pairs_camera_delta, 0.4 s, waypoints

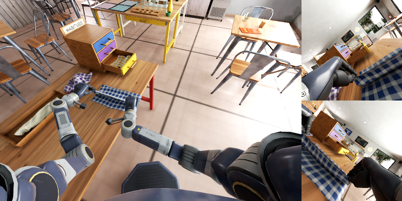R -124 13 721, -2 -2 100, -2 -100 -2, 0, tips 15 46 124, 22 53 126, 4 49 126, -11 45 120, -27 49 109. L -402 -71 778, 15 0 99, -21 98 3, 0, tips 17 -50 122, 25 -54 127, 4 -42 123, -13 -47 122, -28 -49 109. Base. Head -6 54. Camera 662, 0 -58 -81

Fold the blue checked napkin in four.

R: position x=-6 y=+33 z=+9 rotation rx=+0.9 ry=+0.0 rz=+0.0 thumb thumb_x=+3 thumb_y=+25 thumb_z=-13 index index_x=-2 index_y=-20 index_z=-8 middle middle_x=+0 middle_y=-8 middle_z=-4 ring ring_x=+0 ring_y=+0 ring_z=+0 little little_x=+0 little_y=+0 little_z=+0 | L: position x=-8 y=+35 z=+9 rotation rx=+0.9 ry=+0.2 rz=+0.0 grip=+1 thumb thumb_x=+1 thumb_y=-21 thumb_z=-11 index index_x=-7 index_y=+20 index_z=-9 middle middle_x=+1 middle_y=+3 middle_z=-2 ring ring_x=+0 ring_y=+0 ring_z=+0 little little_x=+0 little_y=+0 little_z=+0 | base forward=+0 left=+0 turn_left=+0.0
